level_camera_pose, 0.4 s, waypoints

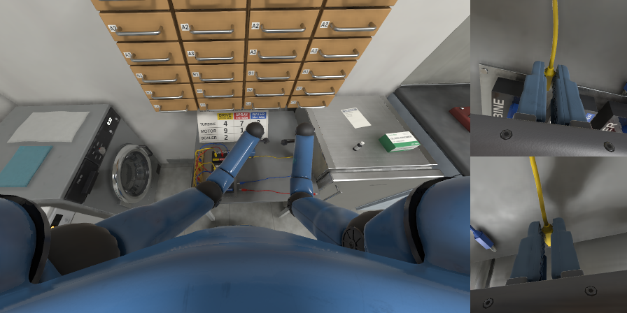R 362 754 441, 25 97 -1, 3 0 100, 12. L 47 734 422, -16 99 0, 11 1 -99, 12. Base. Camera 794, 0 86 50, 100 0 0
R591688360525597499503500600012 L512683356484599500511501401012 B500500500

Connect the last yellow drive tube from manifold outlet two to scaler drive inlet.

R563683351484599503521500598000 L498657360528595511522505403000
